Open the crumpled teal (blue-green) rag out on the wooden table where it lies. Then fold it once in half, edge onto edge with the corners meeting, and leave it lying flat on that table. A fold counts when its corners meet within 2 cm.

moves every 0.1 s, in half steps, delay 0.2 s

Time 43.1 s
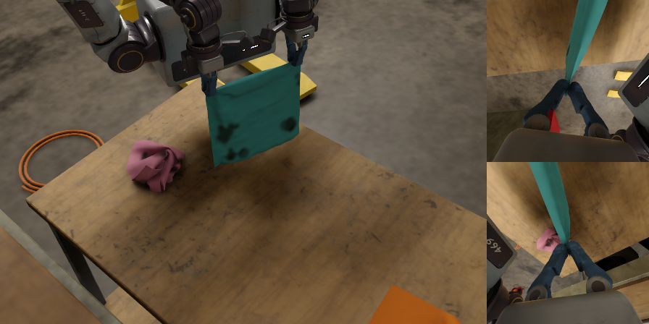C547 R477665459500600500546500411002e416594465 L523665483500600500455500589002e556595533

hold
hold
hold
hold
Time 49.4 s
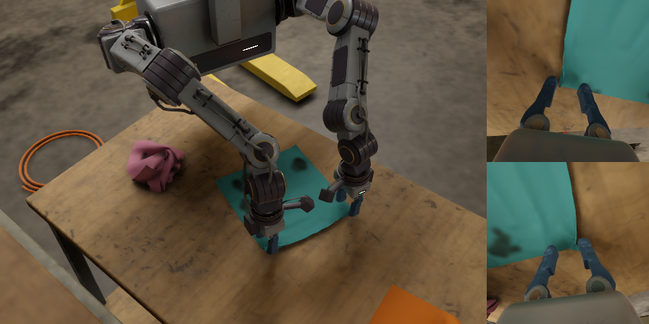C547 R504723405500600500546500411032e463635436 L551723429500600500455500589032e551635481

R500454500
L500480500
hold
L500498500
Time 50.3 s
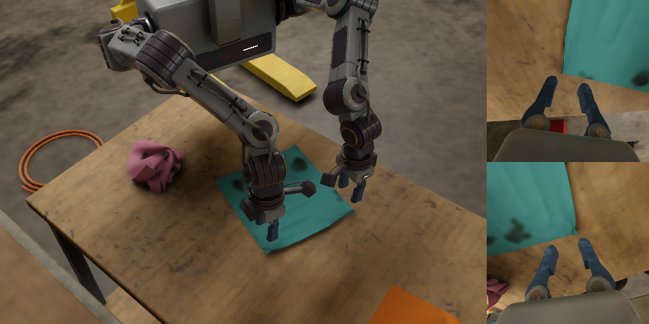C547 R505714405500600500546500411032e462629438 L551714429500600500455500589031e551630483

R513578476 L515578476
R507566485 L510564486
R504550492499498498500 L504550492
R501532496 L501534497
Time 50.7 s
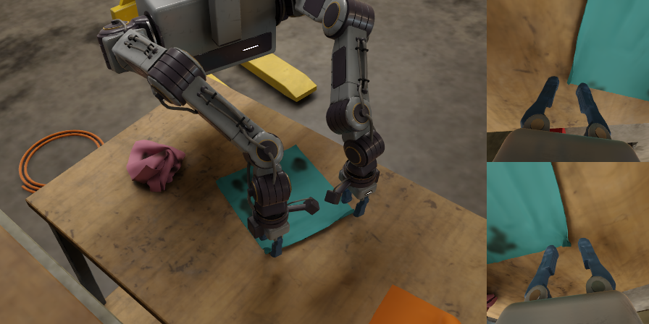C547 R506725401500600500546501411032e466640437 L553725425500600500453499588028e549640479

hold
R500508500
hold
hold
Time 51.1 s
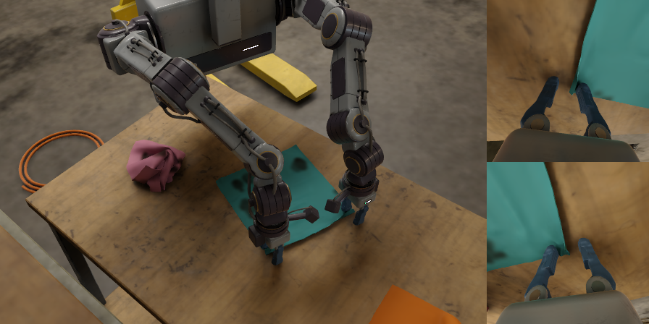C547 R507729401500600500547500412032e467642437 L553729425500600500453500588028e549643478

R500504500498500501468 L500504500500500500472
hold
hold
hold
hold
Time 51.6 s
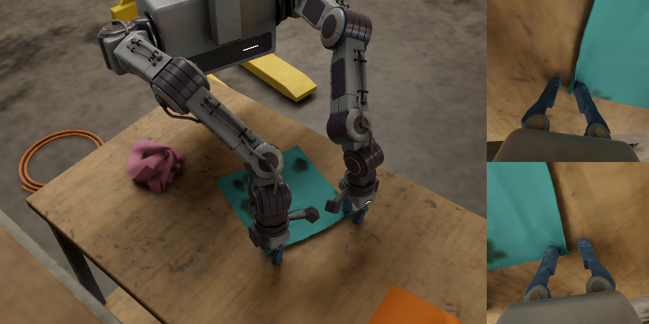C547 R507729401500600500547500412024e467643437 L553729425500600500453499588013e548643478

hold
hold
hold
hold
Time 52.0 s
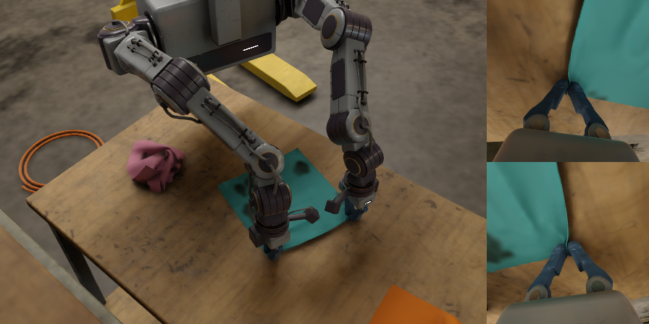C547 R507730401500600500547500412002e467643437 L553730425500600500453500588001e548643478

hold
hold
hold
hold
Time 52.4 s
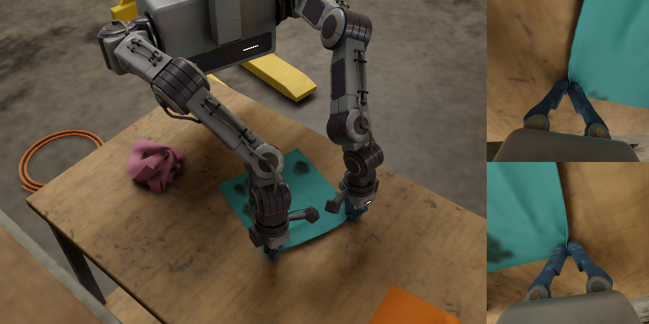C547 R507730401500600500547500412002e467643437 L553729425500600500453500588001e548643478

hold
hold
hold
hold
hold
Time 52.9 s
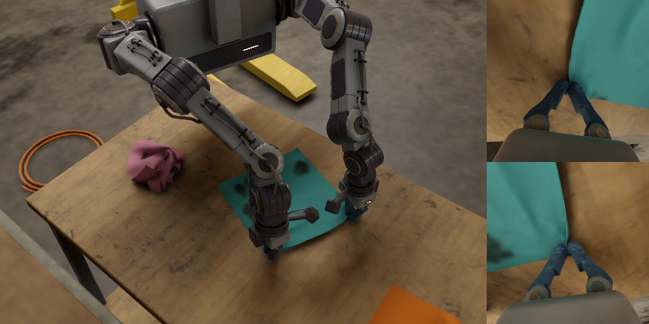C547 R507730401500600500547500412002e467643437 L553729425500600500453500588001e548643478

hold
hold
hold
hold
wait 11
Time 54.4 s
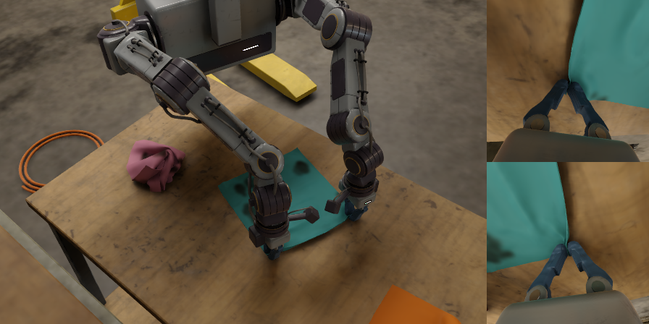C547 R507730401500600500547500412002e467643437 L553729425500600500453500588001e548643478

hold
hold
hold
hold
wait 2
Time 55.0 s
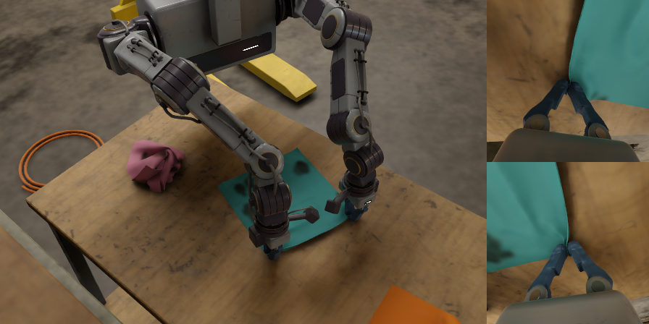C547 R507730401500600500547500412002e467643437 L553729425500600500453500588001e548643478

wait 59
R491468516 L491468516
R482436532500502500500 L482436532e522432526
R473408548e451404499 L471408551e530404542
R467402561 L464402564e532398552
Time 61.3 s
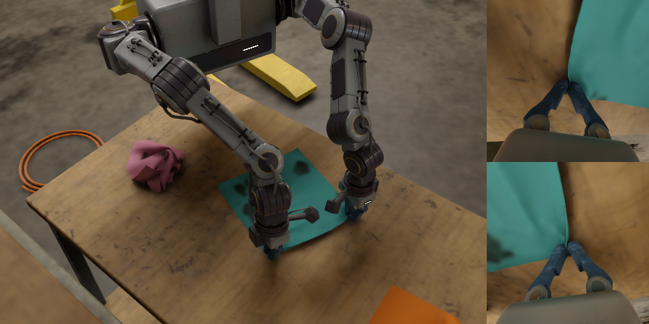C547 R506726402500600499547499412002e465638437 L552726426500600500453500588001e550639479

R459404574 L456404578e531400561
R451412588503498501500 L448412591e530408566
R445432601 L441430602502498499500
R439456607503496501500 L437454610
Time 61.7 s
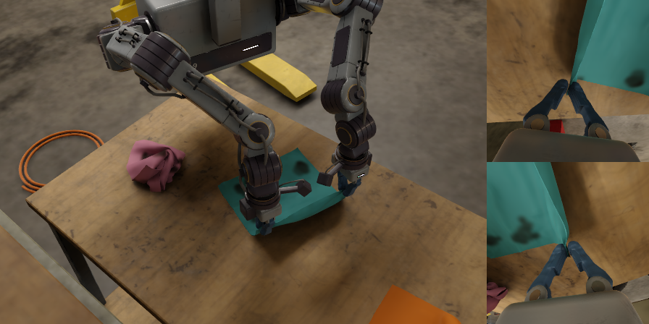C547 R501713411501600499546499411002e455623438 L547713435500600499453501588001e555624488

R440490606 L438488611
R442518604503496501500 L440518606503498501500
R446546598 L445544601
R451560590503496501500 L448560593501496502500
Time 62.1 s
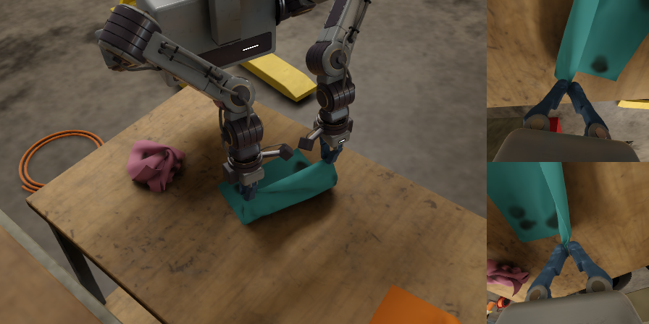C547 R493707427501600499548499412002e446614439 L538707452501600499452501588001e559616496

R457566577 L454566580
R465564562 L462564567
R471562549e517536481 L470562553e503540471
R476560540e521540482 L475560543
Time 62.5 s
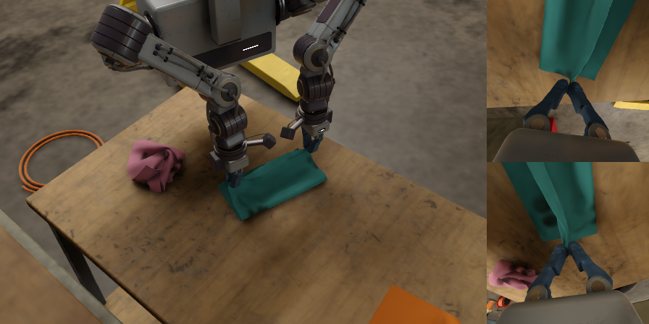C547 R486715440500600500549500413002e446617437 L531715466500600499451501587001e560619494

R482554534e522540484 L480554533
R486546526 L486546526
R492530518 L491530516
hold
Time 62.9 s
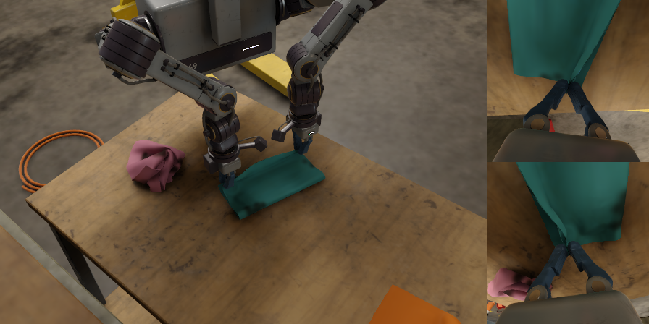C547 R482725447500600500549500413002e449623435 L527725473500600500451500587001e560625490

hold
hold
hold
hold
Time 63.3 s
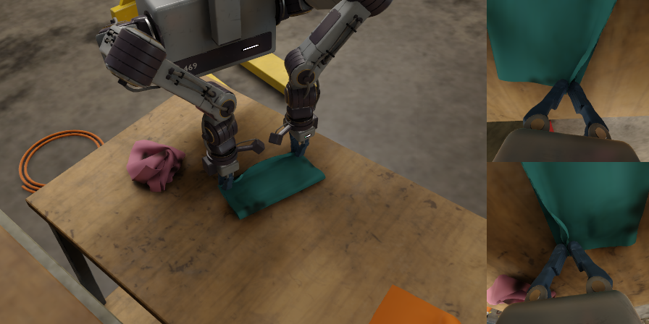C547 R481727449500600500549500413002e450624434 L526727474500600500451500587001e560626489

hold
hold
hold
hold
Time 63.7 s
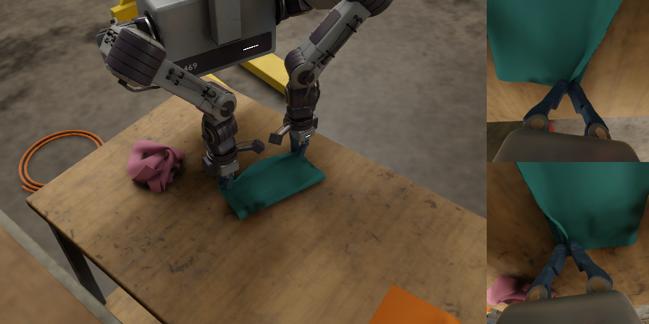C547 R481728449500600500549500413002e450624434 L526727474500600500451500587001e560626489

hold
hold
hold
hold
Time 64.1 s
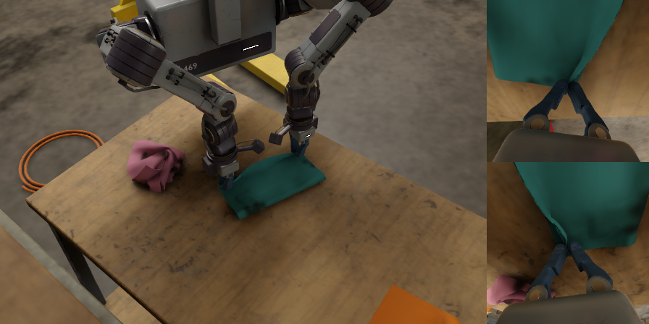C547 R481727449500600500549500413002e450624434 L526727474500600500451500587001e560626489

hold
hold
hold
hold
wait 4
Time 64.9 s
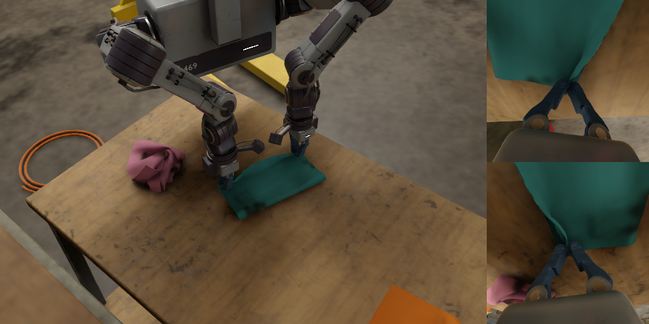C547 R481727449500600500549500413002e450624434 L526727474500600500451500587001e560626489

hold
hold
hold
hold
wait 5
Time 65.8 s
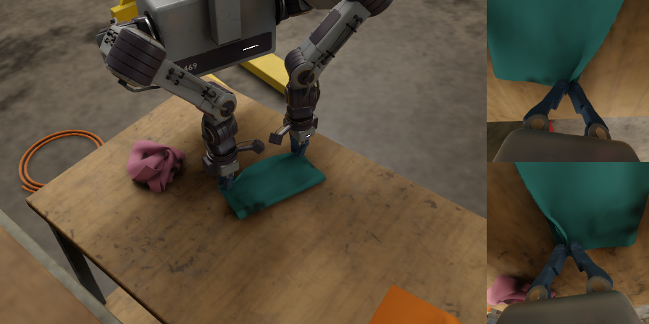C547 R481727449500600500549500413002e450624434 L526727474500600500451500587001e560626489

hold
hold
hold
hold
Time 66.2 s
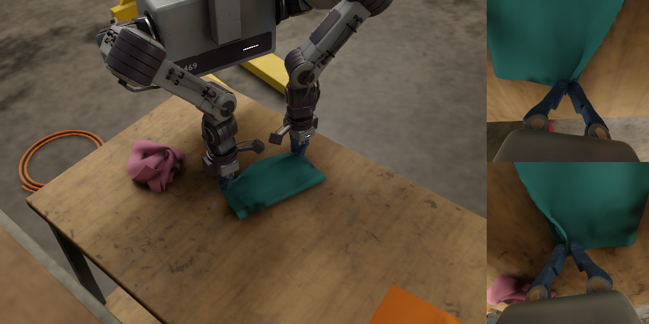C547 R481727449500600500549500413002e450624434 L526727474500600500451500587001e560626489

hold
hold
hold
hold
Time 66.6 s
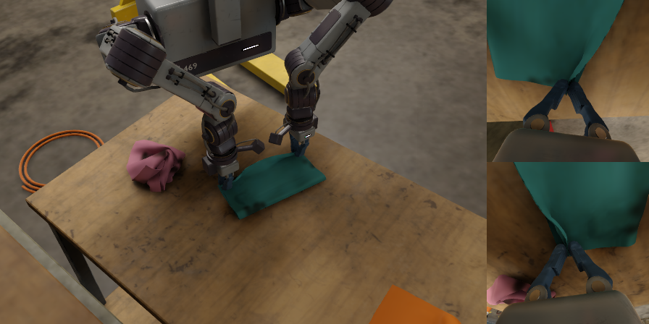C547 R481727449500600500549500413002e450624434 L526727474500600500451500587001e560626489

hold
R500500500500500500538 L500500500500500500539
hold
hold
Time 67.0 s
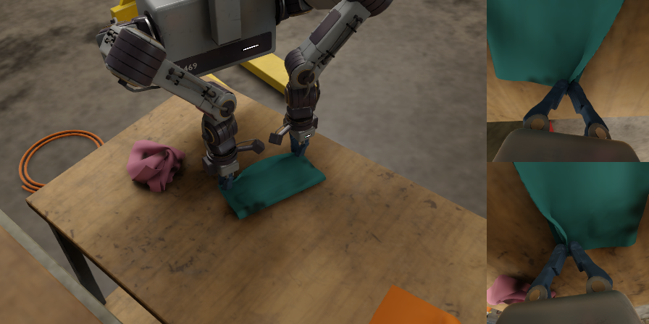C547 R481727449500600500549500413002e450624434 L526727474500600500451500587002e560626489

hold
hold
hold
hold
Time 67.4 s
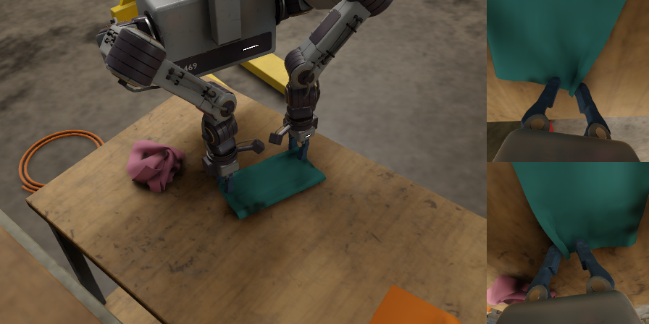C547 R481727449500600500549500413029e450624434 L526727474500600500451500587032e560626489

hold
R499486498 L501486502
R497454499 L501454502
R491422499 L505422507
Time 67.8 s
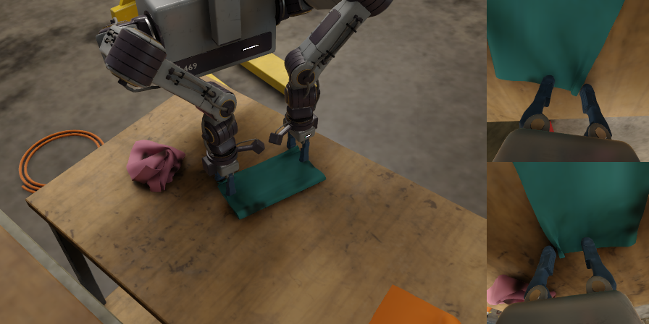C547 R481727449500600500549500413040e449624434 L526727474500600500451500587040e560626489

R481402500 L509402514
R469398503 L516398526
R458398502 L522398537
R455406504e407446536 L525406540
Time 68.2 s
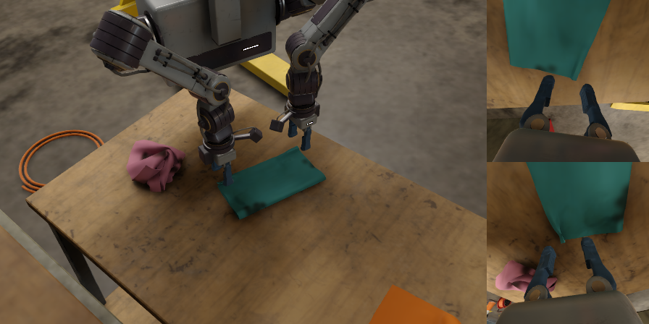C547 R479714448501600500549500413040e441614438 L528714476500600499451500587040e562616498

R456420503 L522420537
R465442502 L517440530
R479466501
R489484500
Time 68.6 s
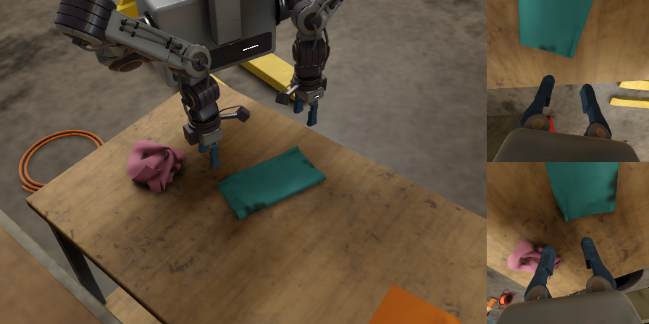C547 R472700449501600500549500413040e428606444 L531700482500600499451501587040e566608512

hold
hold
hold
hold
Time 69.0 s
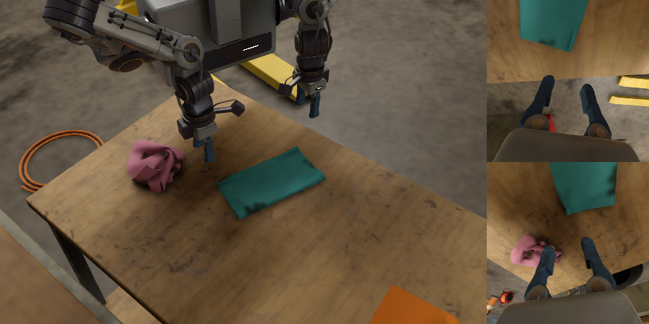C547 R471699449500600500549500413040e425606445 L532699483500600500451500587040e566607514

hold
hold
hold
hold
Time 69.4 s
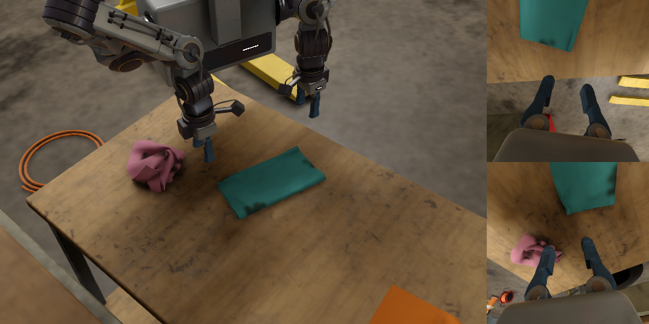C547 R471699449500600500549500413040e425606445 L532699483500600500451500587040e566607514

hold
hold
hold
hold
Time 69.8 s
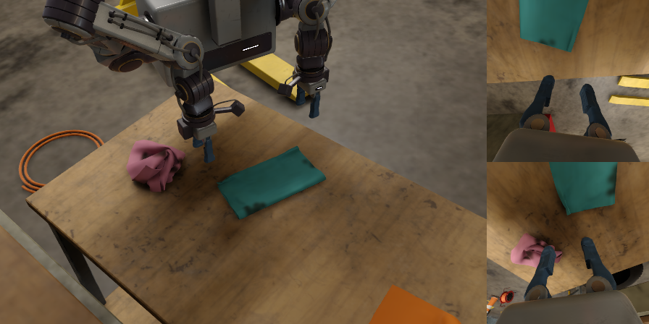C547 R471699449500600500549500413040e425606445 L532699483500600500451500587040e566607514

done
